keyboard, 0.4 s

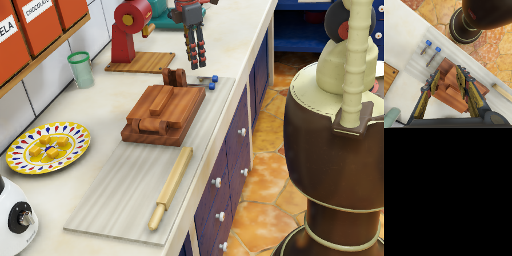R -66 635 1265, 0 100 0, 38 0 -93, 46. Camera 800, -7 58 81, 99 11 0

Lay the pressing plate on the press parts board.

> a30 r3 s35 q15
